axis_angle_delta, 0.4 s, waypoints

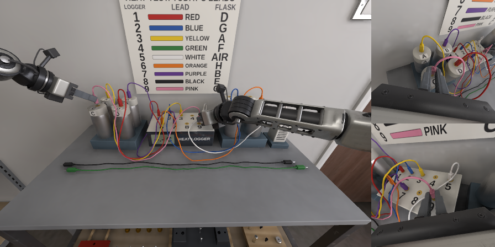R 628 -91 911, 74 40 -54, 48 -88 -1, 11. L 622 313 1009, 62 -46 -63, -60 -80 -1, 11. Base. Head -3 31. Camera 129 -4 1194, 85 -4 -52, -4 -100 0

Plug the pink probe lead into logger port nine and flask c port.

right position: 0.1 -0.1 -2.5; rotation: -0.59 0.69 -0.42 0.3; gripper: 0.0
left position: -0.1 -0.1 -2.5; rotation: 0.16 0.95 -0.25 0.7; gripper: 0.0
base: 0.0 0.0 0.0
head: 0.2 0.1
